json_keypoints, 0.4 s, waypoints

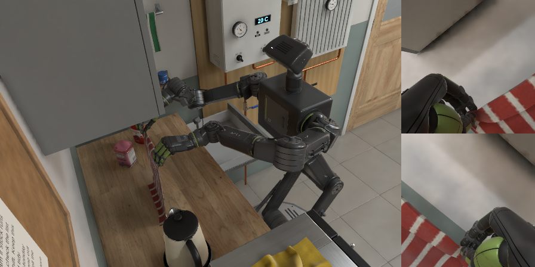R 637 -159 1234, 47 8 -88, 87 13 48, 0, tips 15 46 122, 19 58 126, 4 55 124, -13 51 121, -27 53 109. L 643 38 1235, 69 -8 -72, -71 9 -69, 0, tips 17 -46 121, 23 -59 125, 4 -54 124, -13 -52 122, -28 -54 109. Base. Camera 798 879 2002, -28 -73 -62, -90 43 -9
{"right": {"points": [580.9, -168.5, 1340.0, 628.6, -160.8, 1229.7, 646.0, -158.1, 1239.2], "thumb": [14.9, 46.2, 121.7], "index": [19.5, 58.4, 125.6], "middle": [3.9, 54.9, 124.3], "ring": [-12.9, 51.4, 121.3], "little": [-27.1, 52.9, 109.1]}, "left": {"points": [560.4, 48.3, 1320.9, 636.1, 39.2, 1227.7, 650.4, 37.4, 1241.5], "thumb": [16.7, -46.1, 121.3], "index": [22.7, -58.7, 125.3], "middle": [4.4, -54.3, 123.8], "ring": [-12.9, -51.8, 121.9], "little": [-27.7, -54.4, 109.4]}, "base": [0.0, 0.0, 0.000]}

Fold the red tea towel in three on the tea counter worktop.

{"right": {"points": [546.7, -169.2, 1320.6, 593.9, -161.4, 1210.1, 611.3, -158.7, 1219.5], "thumb": [18.9, 68.0, 110.5], "index": [19.5, 40.3, 118.4], "middle": [4.6, 48.8, 121.3], "ring": [-12.9, 51.8, 121.3], "little": [-27.2, 53.3, 109.1]}, "left": {"points": [524.9, 47.7, 1301.3, 600.5, 38.1, 1208.1, 614.7, 36.3, 1222.0], "thumb": [18.5, -66.6, 110.4], "index": [19.8, -42.2, 118.7], "middle": [4.3, -49.8, 121.3], "ring": [-12.9, -51.7, 121.9], "little": [-27.6, -54.4, 109.4]}}
